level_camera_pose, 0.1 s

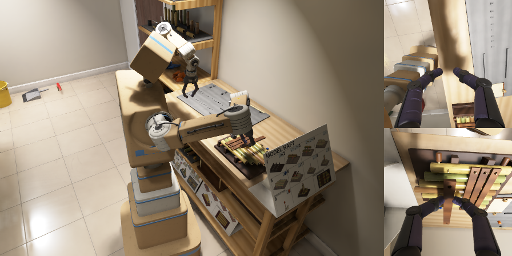R 293 874 1030, 26 95 17, -55 0 84, 13, tips 0 -14 145, 0 15 146. L -9 821 1425, -6 100 5, 89 3 45, 20, tips 0 19 146, 0 -18 146. Base. Camera 1010, 0 60 80, 100 -1 0
R573719508526595517445500584013t500500500i500500500 L498705606494600505589503545020t500500500i500500500 B500500500

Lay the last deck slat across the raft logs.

R573720508526595517445500584000t500528484i500458473 Li500501500
